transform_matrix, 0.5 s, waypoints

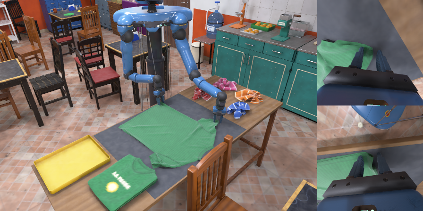R 264 51 816, 13 12 -98, -71 70 0, 40. L 534 500 813, -1 -3 -100, 19 98 -4, 38. Base. Camera 2041 103 1981, -83 -3 -56, -2 100 -3
right matrix: -0.693 -0.710 0.126 0.264 -0.699 0.705 0.122 0.051 -0.175 -0.004 -0.985 0.816; gripper: 0.040
left matrix: -0.983 0.185 -0.005 0.534 0.185 0.982 -0.035 0.500 -0.001 -0.035 -0.999 0.813; gripper: 0.038
base: 0.000 0.000 0.000

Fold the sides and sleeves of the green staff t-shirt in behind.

right matrix: -0.693 -0.710 0.123 0.265 -0.699 0.704 0.122 0.051 -0.173 -0.002 -0.985 0.813; gripper: 0.034
left matrix: -0.983 0.184 -0.001 0.534 0.184 0.982 -0.032 0.501 -0.005 -0.032 -0.999 0.810; gripper: 0.034
base: 0.000 0.000 -0.001
